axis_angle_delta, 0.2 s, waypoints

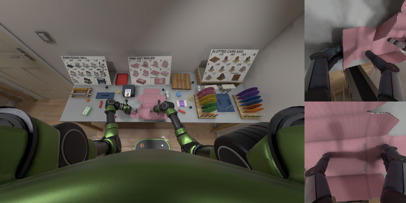R 433 -54 17, 17 -2 -99, -1 -100 2, 125, tips 0 -72 145, 12 70 147, -12 71 147. L 418 178 37, 0 -41 -91, -1 -91 41, 49, tips 0 33 146, 12 -32 147, -12 -33 147. Base. Head 0 64. Camera 93 1 951, 43 0 -90, 0 -100 0

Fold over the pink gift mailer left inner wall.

right position: -0.2 0.0 -0.7; rotation: 0.70 -0.05 0.72 1.2; gripper: 11.0; thumb: 0.0 0.4 0.1; index: 0.0 0.0 0.0; middle: 0.0 -1.7 0.4
left position: 0.1 -1.7 -1.0; rotation: 1.00 -0.01 0.00 22.1; gripper: 2.5; thumb: 0.0 -1.4 0.0; index: 0.0 1.4 0.0; middle: 0.0 1.3 0.0
base: 0.0 0.0 0.0
head: 0.1 0.0
